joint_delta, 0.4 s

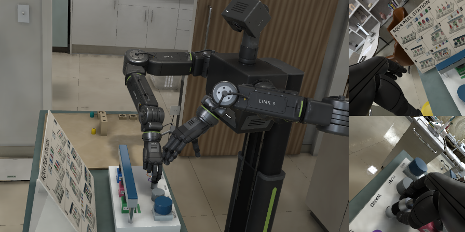R joints 91 14 -109 102 74 -36 20, 420 118 86, 0 0 -100, 22 98 0, 15, tips 11 25 104, 20 52 105, 5 51 105, -8 36 47, -18 35 43. L joints -2 106 15 123 86 -62 42, 453 344 289, 0 0 -100, -100 0 0, 81, tips 13 10 103, 18 -89 104, 3 -90 105, -11 -90 102, -24 -88 86. Torso joints 782. Base. Camera 941 1240 836, -42 -82 -39, -91 41 11

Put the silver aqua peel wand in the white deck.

R500499501498502499498503t500498500i500502500m500501500r500500500l501499501 B500500500
